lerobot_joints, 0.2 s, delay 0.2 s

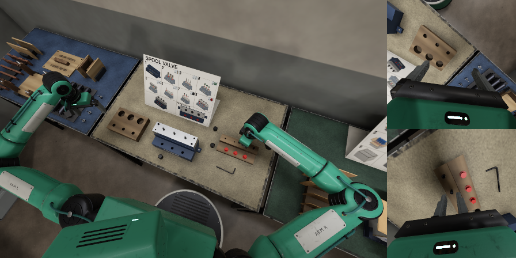R joints 89 47 -94 110 -92 85 -7, 548 -212 87, 0 0 -100, -94 35 0, 24. L joints 95 89 -78 113 97 -106 -133, 432 519 231, 0 0 -100, -37 93 0, 110. Torso joints 592. Base. Camera 209 -113 942, 36 18 -92, 31 -95 -7
{"right_j1.pos": 89.2, "right_j2.pos": 47.3, "right_j3.pos": -94.4, "right_j4.pos": 109.6, "right_j5.pos": -92.4, "right_j6.pos": 85.4, "right_j7.pos": -7.0, "right_grip.pos": 22, "left_j1.pos": 95.2, "left_j2.pos": 88.7, "left_j3.pos": -78.1, "left_j4.pos": 112.7, "left_j5.pos": 96.9, "left_j6.pos": -105.6, "left_j7.pos": -133.3, "left_grip.pos": 100, "t1.pos": 591.9, "forward.pos": 0.0, "left.pos": 0.0, "turn_left.pos": 0.0}

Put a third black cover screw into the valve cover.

{"right_j1.pos": 87.2, "right_j2.pos": 47.2, "right_j3.pos": -95.2, "right_j4.pos": 109.3, "right_j5.pos": -94.4, "right_j6.pos": 83.7, "right_j7.pos": -6.9, "right_grip.pos": 22, "left_j1.pos": 95.2, "left_j2.pos": 88.8, "left_j3.pos": -78.1, "left_j4.pos": 112.7, "left_j5.pos": 96.9, "left_j6.pos": -105.6, "left_j7.pos": -133.3, "left_grip.pos": 100, "t1.pos": 592.0, "forward.pos": 0.0, "left.pos": 0.1, "turn_left.pos": 0.0}
